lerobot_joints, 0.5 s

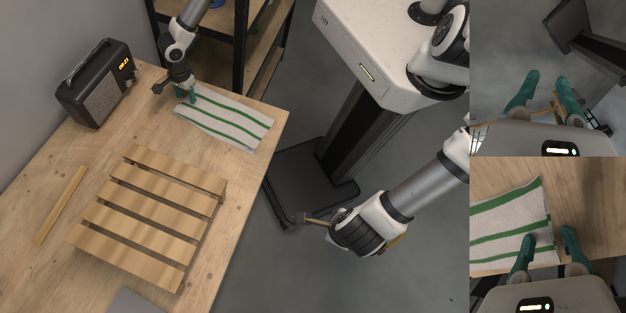R joints 15 80 17 61 -19 45 -33, 549 -205 17, -6 7 -100, 59 -80 -10, 41. L joints 49 52 19 100 -19 49 -72, 362 367 116, -25 -19 -95, -75 -58 31, 26. Torso joints 860. Camera 658 425 771, -20 -42 -88, -92 38 3
{"right_j1.pos": 14.7, "right_j2.pos": 80.4, "right_j3.pos": 17.3, "right_j4.pos": 60.8, "right_j5.pos": -19.2, "right_j6.pos": 45.1, "right_j7.pos": -33.5, "right_grip.pos": 56, "left_j1.pos": 49.2, "left_j2.pos": 52.3, "left_j3.pos": 19.5, "left_j4.pos": 100.4, "left_j5.pos": -19.1, "left_j6.pos": 49.1, "left_j7.pos": -71.8, "left_grip.pos": 36, "t1.pos": 859.6}

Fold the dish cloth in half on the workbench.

{"right_j1.pos": 15.5, "right_j2.pos": 81.4, "right_j3.pos": 19.2, "right_j4.pos": 61.0, "right_j5.pos": -17.9, "right_j6.pos": 46.3, "right_j7.pos": -34.8, "right_grip.pos": 15, "left_j1.pos": 49.2, "left_j2.pos": 52.4, "left_j3.pos": 19.5, "left_j4.pos": 100.2, "left_j5.pos": -19.1, "left_j6.pos": 49.2, "left_j7.pos": -71.8, "left_grip.pos": 36, "t1.pos": 859.2}
